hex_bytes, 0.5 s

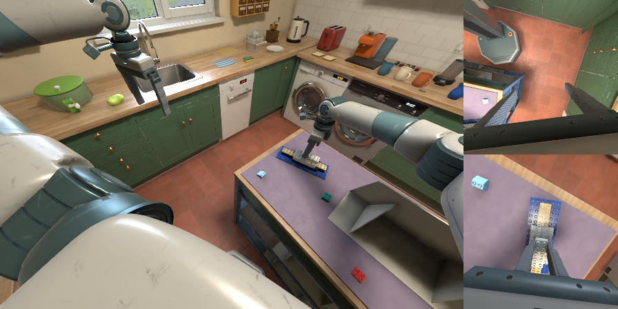R 370 590 490, 0 100 0, 55 0 83, 30. L -289 328 496, 0 100 0, -86 0 51, 128. Base. Camera 1532, 0 78 63, 100 0 0

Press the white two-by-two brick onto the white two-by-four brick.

7E77EA844800800800FFC800800800800800800000800800800
